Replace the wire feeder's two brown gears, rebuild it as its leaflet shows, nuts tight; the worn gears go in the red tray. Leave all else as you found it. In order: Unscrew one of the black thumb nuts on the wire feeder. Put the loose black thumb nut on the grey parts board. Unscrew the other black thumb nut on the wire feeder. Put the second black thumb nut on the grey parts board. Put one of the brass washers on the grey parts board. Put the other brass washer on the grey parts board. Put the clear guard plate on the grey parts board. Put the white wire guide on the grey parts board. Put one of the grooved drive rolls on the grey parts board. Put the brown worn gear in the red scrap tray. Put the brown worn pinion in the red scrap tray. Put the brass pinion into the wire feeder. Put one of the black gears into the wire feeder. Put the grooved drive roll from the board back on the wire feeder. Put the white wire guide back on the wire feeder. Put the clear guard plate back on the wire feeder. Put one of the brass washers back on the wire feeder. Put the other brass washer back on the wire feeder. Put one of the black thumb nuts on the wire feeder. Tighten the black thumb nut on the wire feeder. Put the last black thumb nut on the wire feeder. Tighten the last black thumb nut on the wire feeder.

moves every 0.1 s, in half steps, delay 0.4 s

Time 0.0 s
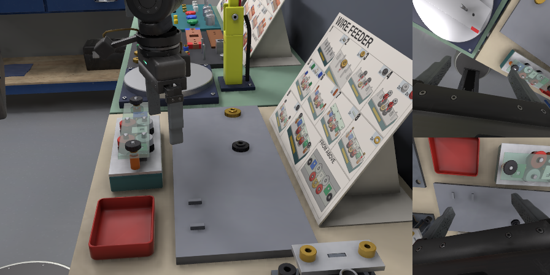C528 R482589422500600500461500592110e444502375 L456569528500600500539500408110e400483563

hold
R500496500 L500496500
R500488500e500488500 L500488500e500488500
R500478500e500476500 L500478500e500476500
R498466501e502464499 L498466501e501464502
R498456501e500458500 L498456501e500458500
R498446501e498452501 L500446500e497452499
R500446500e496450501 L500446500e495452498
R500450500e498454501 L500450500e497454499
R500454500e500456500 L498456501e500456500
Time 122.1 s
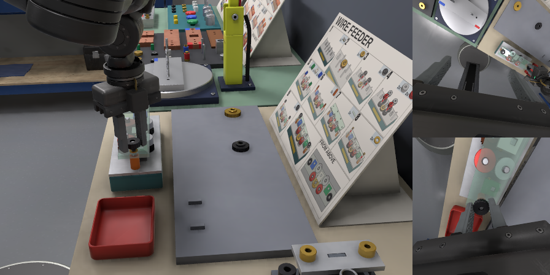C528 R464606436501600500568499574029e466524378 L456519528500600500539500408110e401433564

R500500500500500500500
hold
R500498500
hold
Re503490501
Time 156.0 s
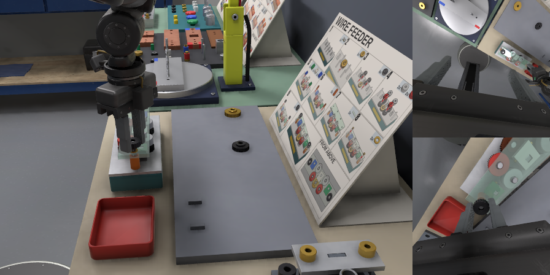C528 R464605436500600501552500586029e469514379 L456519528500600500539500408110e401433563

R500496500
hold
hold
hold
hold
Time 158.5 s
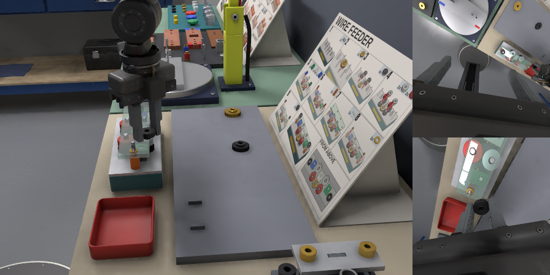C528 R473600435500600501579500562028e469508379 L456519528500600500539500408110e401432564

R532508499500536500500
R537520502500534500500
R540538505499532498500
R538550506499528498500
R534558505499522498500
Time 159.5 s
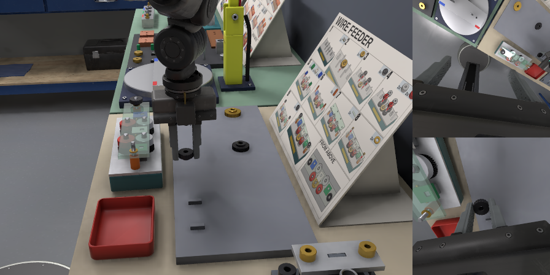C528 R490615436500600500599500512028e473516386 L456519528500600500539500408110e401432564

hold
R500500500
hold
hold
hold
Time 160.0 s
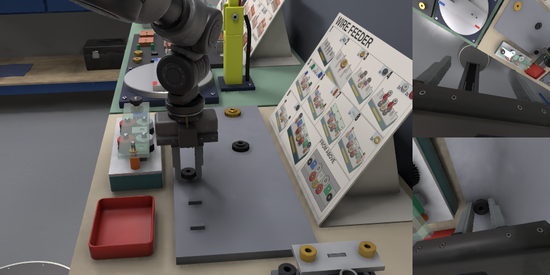C528 R490622436500600501599500512028e472520387 L456519528500600500539500408110e401432564

hold
R500500500
R500502500
R500504500
hold
R501502502
R501502502
R498504501
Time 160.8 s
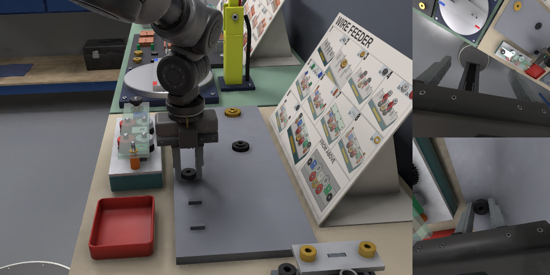C528 R490623436500600501599500512028e472520387 L456519528500600500539500408110e401432564

R498504501
R500500500
hold
hold
hold
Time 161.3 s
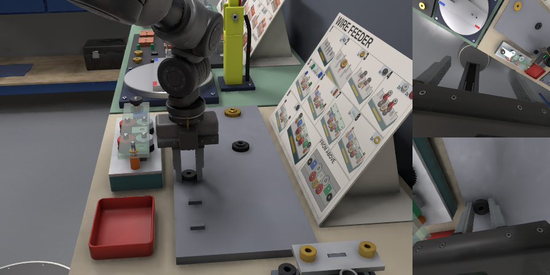C528 R490624436500600501599499512028e472521387 L456519528500600500539500408110e401432564

hold
hold
hold
R498500501
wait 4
R500500500498500501514
hold
R500500500500500500500
hold
hold
hold
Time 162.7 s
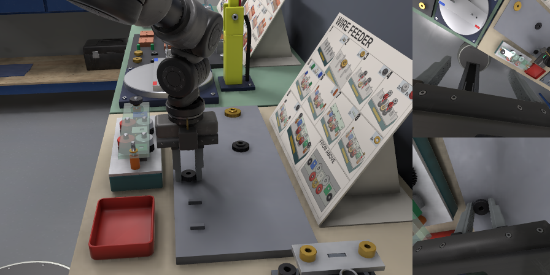C528 R490624436500600500599500512032e473521388 L456519528500600500539500408110e401432564

R500488500
R499476503
R498456507500504500500
R496444512500510500500
R496440525500520500500
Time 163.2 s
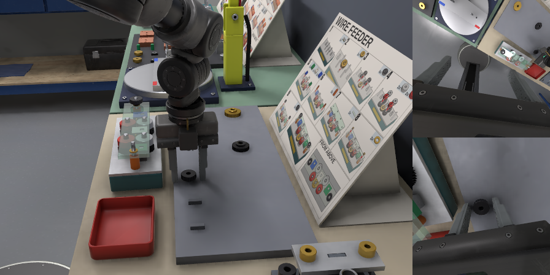C528 R490623436500600501599500512042e473521387 L456519528500600500539500408110e401432564

R494446536498530501500
R493450545498534501500
R490456548498534501500
R484470546500534500500e519478536
R479484542500534500500e520474538
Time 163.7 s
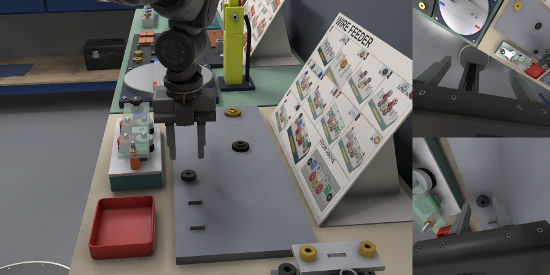C528 R489610440501600501600499499042e474515388 L456519528500600500539500408110e401432564

R474490539500536500500 Le500500500
R474490541501536502500
R475490543501534502500e516484545
R474494541498534501500
R475490543500536500500
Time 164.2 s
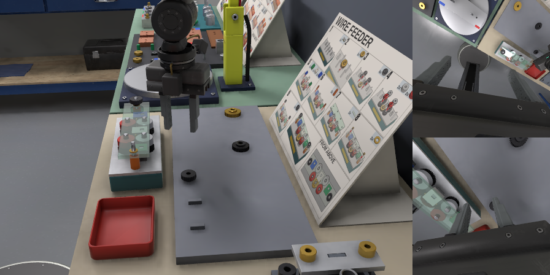C528 R485603452501600500595499468042e479510397 L456519528500600500539500408110e401433563

R472490542500536500500e514488544
R474488541500534500500e515476548
R476488540500534500500
R477488542500536500500
R475490543500536500500
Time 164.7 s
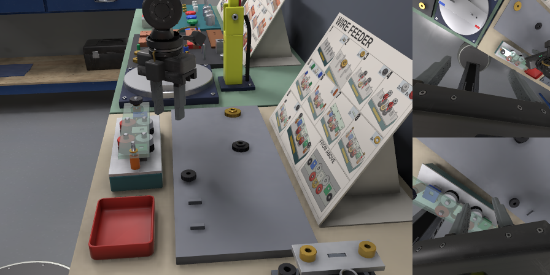C528 R478601463500600500580500440042e482507408 L456519528500600500539500408110e401432564

R475492543500534500500
R475492543500534500500e507486550
R472494542500534500500e506476557
R470496540500534500500 Le500500500
R465500540500536500500e503498550
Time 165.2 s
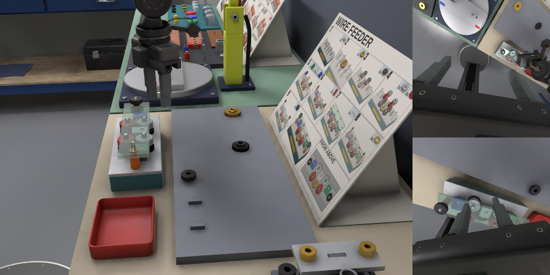C528 R472598473500600500558499419042e485505420 L456519528500600500539500408110e401433564

R462504537501536502500
R462502537500534500500
R463504532500530500500
R473502525500524500500
R482502515500516500500
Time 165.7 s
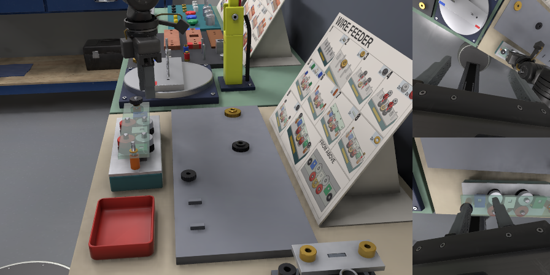C528 R464597484500600500530500405042e486502433 L456519528500600500539500408110e401433564

R490502508
hold
hold
hold
hold
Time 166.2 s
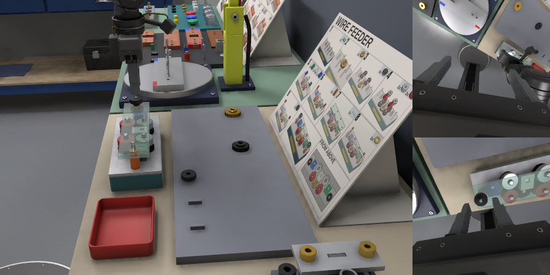C528 R458598489500600500512500401042e485504442 L456519528500600500539500408110e401433564

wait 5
R500504500
R500510500500500500497
R500518500500500500507
R500526500500500500505
R500530500
